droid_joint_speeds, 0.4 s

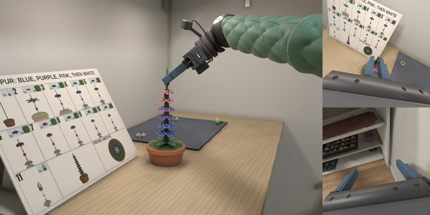R joints -35 -1 1 142 1 -50 -1, 454 -242 565, 84 0 -54, 0 -100 0, 110. L joints 98 58 -88 107 49 -81 -107, 887 398 1003, 71 30 -64, 39 -92 0, 13. Torso joints 480. Base. Camera 492 1173 1082, 46 -87 -18, -88 -47 1

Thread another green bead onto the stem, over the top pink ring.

[0.00, 0.00, 0.00, 0.00, 0.00, 0.00, 0.00, 0.00, -0.02, 0.00, 0.00, 0.00, 0.00, 0.02, 0.01, 0.75, 0.000, 0.000, 0.000, 0.000]
